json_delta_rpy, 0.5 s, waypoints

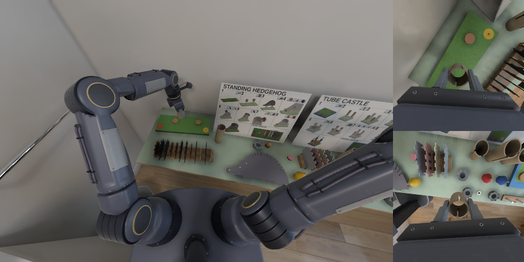R 202 -712 211, 0 0 -100, 2 -100 0, 44. L 574 88 131, 5 -15 -99, -93 -37 1, 44. Base. Head 0 54. Camera 45 -2 683, 58 0 -82, 0 -100 0

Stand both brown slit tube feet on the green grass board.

{"right": {"position": {"x": 0.0, "y": 0.1, "z": 0.2}, "grip": 0.38}, "left": {"position": {"x": 19.3, "y": 48.0, "z": -44.7}, "rotation": {"roll": -0.9, "pitch": -0.9, "yaw": -14.3}, "grip": 0.38}, "head": {"pan": -0.1, "tilt": -0.1}}
